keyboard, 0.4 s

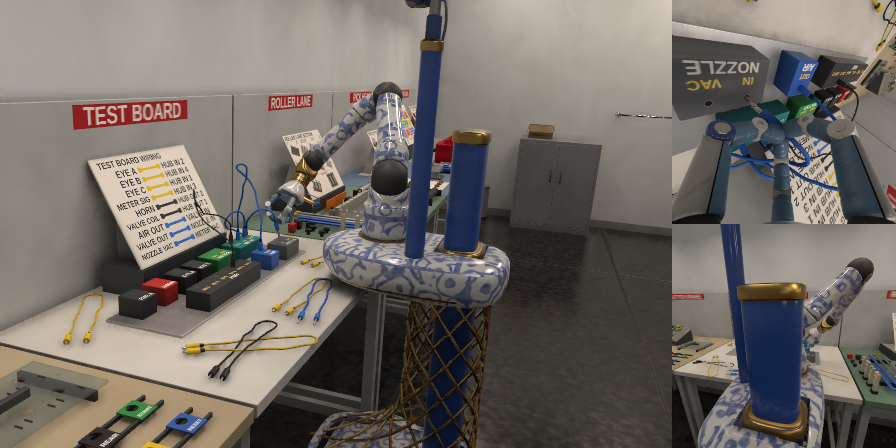R -172 468 1831, -43 71 -56, -43 -71 -56, 1, tips 0 -8 129, 9 1 134, -9 1 134. Base. Camera 597, 1 25 97, 100 -5 0

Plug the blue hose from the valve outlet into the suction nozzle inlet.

> a8 f10 s4 z2
